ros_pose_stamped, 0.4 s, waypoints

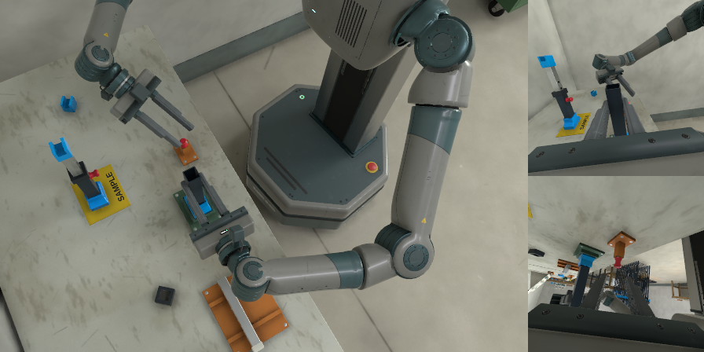R 541 -69 865, -29 81 -50, -94 -34 0, 44. L 608 74 921, -18 -97 -17, -98 18 0, 30. Base. Camera 792 447 1914, -29 -27 -92, -76 65 6
right_pose: {position: {x: 0.5413, y: -0.0690, z: 0.8648}, orientation: {x: -0.709, y: 0.499, z: 0.408, w: 0.287}}
right_gripper: {position: 0.0441}
left_pose: {position: {x: 0.6082, y: 0.0740, z: 0.9215}, orientation: {x: 0.491, y: -0.588, z: 0.410, w: 0.495}}
left_gripper: {position: 0.0299}
base: {forward: 0.0000, left: 0.0000, turn_left: 0.000}

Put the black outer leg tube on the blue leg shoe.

right_pose: {position: {x: 0.5413, y: -0.0701, z: 0.8648}, orientation: {x: -0.708, y: 0.499, z: 0.409, w: 0.287}}
left_pose: {position: {x: 0.6086, y: 0.0741, z: 0.9088}, orientation: {x: 0.490, y: -0.586, z: 0.414, w: 0.496}}
left_gripper: {position: 0.0196}
